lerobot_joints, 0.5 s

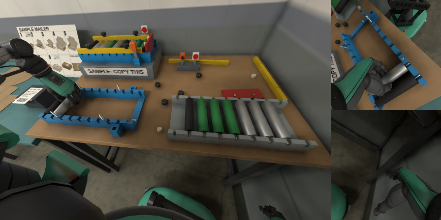R joints -49 12 11 125 19 -30 -3, 224 -289 603, 0 0 -100, 100 0 0, 96, tips 15 -12 123, 21 106 124, 4 106 125, -13 107 122, -28 104 102. L joints 99 110 -90 98 99 -88 -90, 292 602 899, -8 46 -88, -21 86 47, 29, tips 15 -28 124, 21 -72 125, 4 -72 125, -13 -70 122, -28 -69 109. Torso joints 208. Base. Head 24 42. Camera 147 34 1251, 56 30 -77, 40 -91 -7
{"right_j1.pos": -49.3, "right_j2.pos": 11.8, "right_j3.pos": 10.5, "right_j4.pos": 124.7, "right_j5.pos": 18.7, "right_j6.pos": -30.2, "right_j7.pos": -3.5, "right_grip.pos": 100, "right_thumb_x.pos": 15.0, "right_thumb_y.pos": -12.0, "right_thumb_z.pos": 123.1, "right_index_x.pos": 21.1, "right_index_y.pos": 105.7, "right_index_z.pos": 124.2, "right_middle_x.pos": 4.0, "right_middle_y.pos": 106.2, "right_middle_z.pos": 125.3, "right_ring_x.pos": -12.5, "right_ring_y.pos": 106.7, "right_ring_z.pos": 121.6, "right_little_x.pos": -28.1, "right_little_y.pos": 104.4, "right_little_z.pos": 102.2, "left_j1.pos": 98.9, "left_j2.pos": 109.8, "left_j3.pos": -89.9, "left_j4.pos": 97.5, "left_j5.pos": 99.3, "left_j6.pos": -87.7, "left_j7.pos": -89.6, "left_grip.pos": 30, "left_thumb_x.pos": 14.6, "left_thumb_y.pos": -27.7, "left_thumb_z.pos": 124.3, "left_index_x.pos": 20.9, "left_index_y.pos": -71.8, "left_index_z.pos": 125.0, "left_middle_x.pos": 3.8, "left_middle_y.pos": -71.6, "left_middle_z.pos": 125.4, "left_ring_x.pos": -13.2, "left_ring_y.pos": -70.3, "left_ring_z.pos": 121.8, "left_little_x.pos": -27.7, "left_little_y.pos": -68.7, "left_little_z.pos": 109.4, "t1.pos": 208.2, "forward.pos": 0.0, "left.pos": 0.0, "turn_left.pos": 0.0, "pan.pos": 24.0, "tilt.pos": 41.9}

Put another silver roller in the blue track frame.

{"right_j1.pos": -49.2, "right_j2.pos": 11.8, "right_j3.pos": 10.5, "right_j4.pos": 124.7, "right_j5.pos": 18.7, "right_j6.pos": -30.2, "right_j7.pos": -3.4, "right_grip.pos": 100, "right_thumb_x.pos": 14.9, "right_thumb_y.pos": -11.9, "right_thumb_z.pos": 123.1, "right_index_x.pos": 21.1, "right_index_y.pos": 105.6, "right_index_z.pos": 124.3, "right_middle_x.pos": 3.9, "right_middle_y.pos": 106.2, "right_middle_z.pos": 125.3, "right_ring_x.pos": -12.6, "right_ring_y.pos": 106.7, "right_ring_z.pos": 121.6, "right_little_x.pos": -28.2, "right_little_y.pos": 104.3, "right_little_z.pos": 102.2, "left_j1.pos": 99.8, "left_j2.pos": 109.1, "left_j3.pos": -83.1, "left_j4.pos": 104.0, "left_j5.pos": 100.6, "left_j6.pos": -94.0, "left_j7.pos": -81.3, "left_grip.pos": 35, "left_thumb_x.pos": 14.6, "left_thumb_y.pos": -22.6, "left_thumb_z.pos": 124.2, "left_index_x.pos": 21.0, "left_index_y.pos": -71.5, "left_index_z.pos": 125.0, "left_middle_x.pos": 4.3, "left_middle_y.pos": -71.9, "left_middle_z.pos": 125.4, "left_ring_x.pos": -13.2, "left_ring_y.pos": -72.4, "left_ring_z.pos": 121.8, "left_little_x.pos": -27.6, "left_little_y.pos": -73.8, "left_little_z.pos": 109.4, "t1.pos": 208.2, "forward.pos": 0.0, "left.pos": -0.1, "turn_left.pos": 0.0, "pan.pos": 23.9, "tilt.pos": 41.9}
